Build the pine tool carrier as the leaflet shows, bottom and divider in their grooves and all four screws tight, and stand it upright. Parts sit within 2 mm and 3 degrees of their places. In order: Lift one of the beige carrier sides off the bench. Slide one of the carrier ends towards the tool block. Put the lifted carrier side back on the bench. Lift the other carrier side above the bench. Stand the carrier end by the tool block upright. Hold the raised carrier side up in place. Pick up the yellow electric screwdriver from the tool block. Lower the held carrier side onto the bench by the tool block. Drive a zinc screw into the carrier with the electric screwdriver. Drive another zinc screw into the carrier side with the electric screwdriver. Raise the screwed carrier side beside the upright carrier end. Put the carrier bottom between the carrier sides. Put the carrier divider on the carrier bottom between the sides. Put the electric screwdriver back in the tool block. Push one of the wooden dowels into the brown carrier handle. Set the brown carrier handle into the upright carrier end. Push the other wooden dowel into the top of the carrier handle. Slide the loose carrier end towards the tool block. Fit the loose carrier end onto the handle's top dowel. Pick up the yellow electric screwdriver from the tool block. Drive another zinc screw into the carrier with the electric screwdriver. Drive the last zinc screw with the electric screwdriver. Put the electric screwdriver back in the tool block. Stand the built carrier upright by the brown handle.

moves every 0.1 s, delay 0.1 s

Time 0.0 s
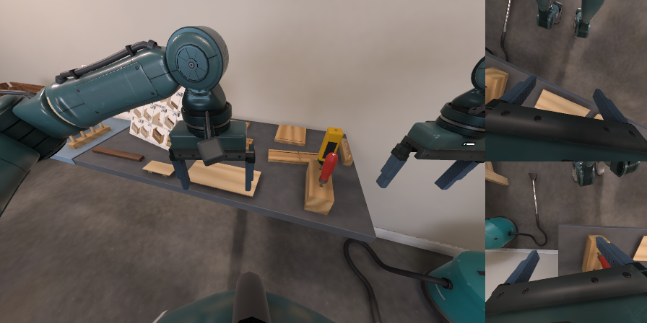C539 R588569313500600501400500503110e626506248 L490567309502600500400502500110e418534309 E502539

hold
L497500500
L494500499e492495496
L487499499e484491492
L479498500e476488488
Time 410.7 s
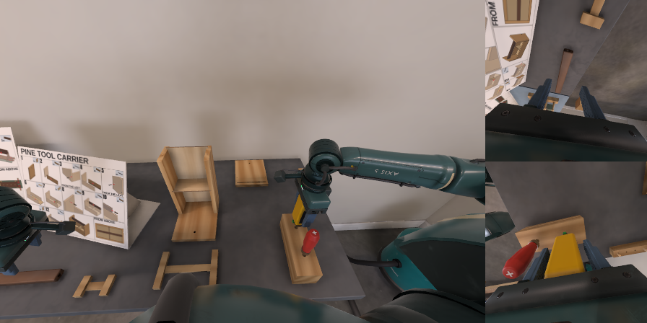C540 R545616325501600500495500600065e616556298 L368617294452588498509503400055e369551226 E483540

R500498500
R500495500
R500490500
R500485500
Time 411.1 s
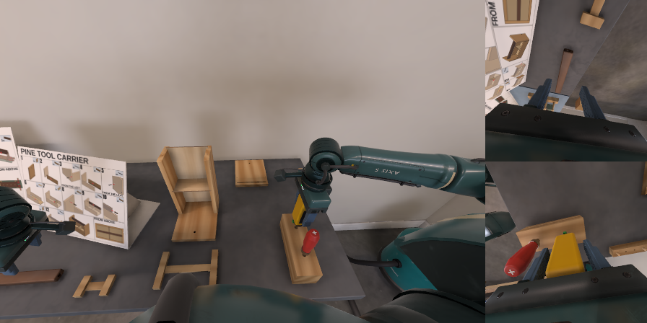C540 R545614325501600500495500600065e616555298 L368617294452588498509503400055e369551226 E483540

R500479501
R500475501
R500472501
R501473501
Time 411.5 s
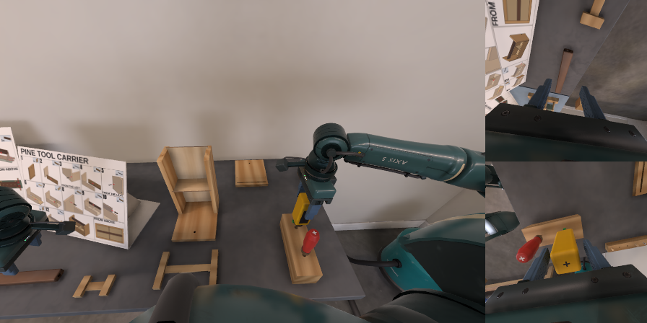C540 R545604325501600500495500600065e616553299 L368617294452588498509503400055e369551226 E483540

R502475503
R504477507
R509483513
R513490519500500500461
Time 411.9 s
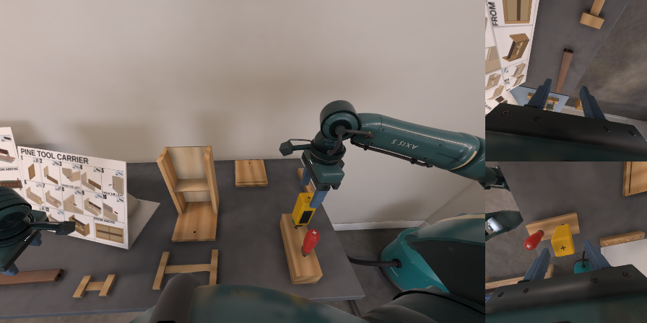C540 R547594329501600500495500600065e617550299 L368617294452588498509503400055e369551226 E483540

R519497525
R522503531
R524509534500501499500
R523514534
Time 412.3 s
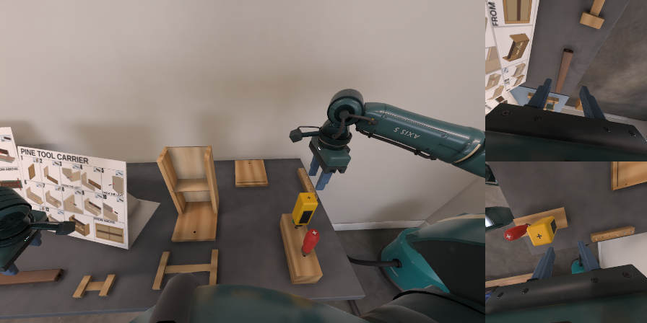C540 R556595341501600500496500600036e618550298 L368617294452588498509503400055e369551226 E483540

R522520531
R520525527
R519530525
R517533524
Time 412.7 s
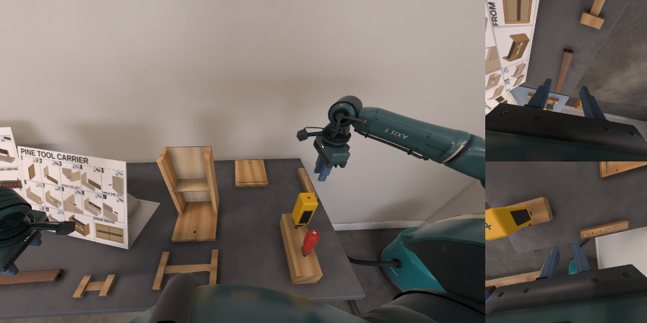C540 R565605353501600499496501600026e617552298 L368617294452588498509503400055e369551226 E483540

R516534523
R514535522501500500500
R514535520
R513533517
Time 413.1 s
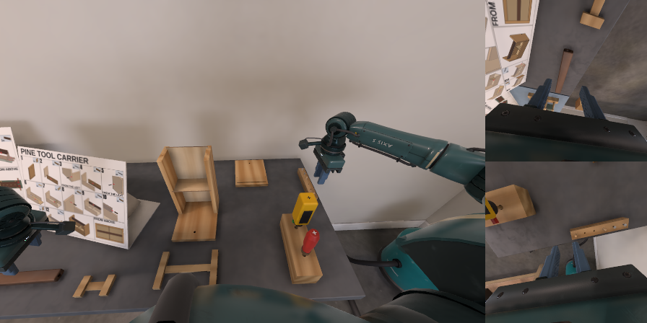C540 R571620363501600500496501600026e614557300 L368617294452588498509503400055e369551226 E483540

R510530514e493507506
R507528511
R504526507
R502524502
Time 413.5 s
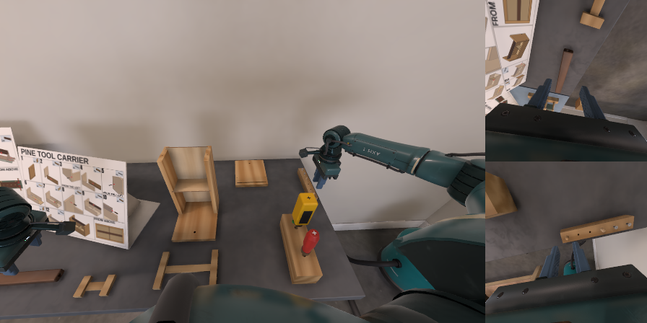C540 R575633368501600500496500600026e611561303 L368617294452588498509503400055e369551226 E483540

R501519500
R500514500
R499509500
R500505500
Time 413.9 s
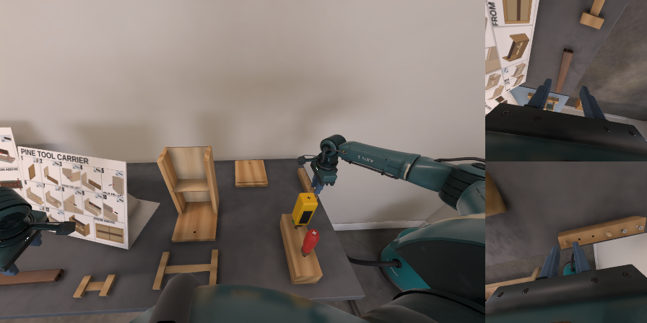C540 R575639368501600500496500600026e610563303 L368617294452588498509503400055e369551226 E483540

R500502500
hold
hold
R500500500 L498503500
R500501500 L496508500
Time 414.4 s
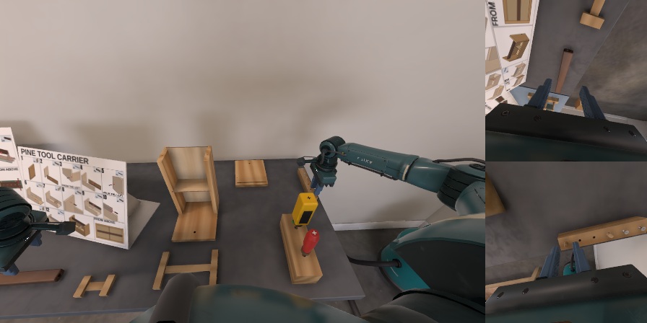C540 R575640368501600500496500600026e610563303 L368617294452588498509503400055e369551226 E483540

L493515500
R500502500 L489521500
R500503500 L486528501
R500504500 L483533502
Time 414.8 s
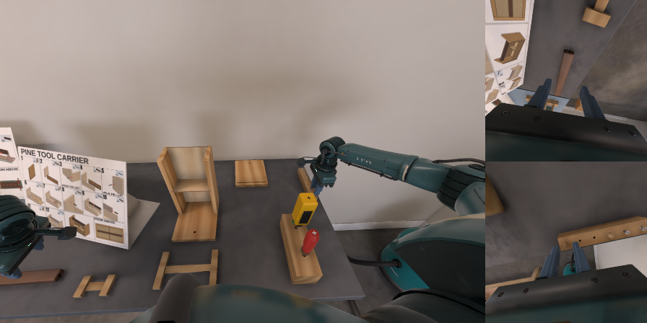C540 R575641368501600500496500600026e610563303 L363626294452588498510503400055e369553227 E483540

R500504500 L483534502
R500504500 L483533501
R500504500 L485529500
R500504500 L486525500500501499500
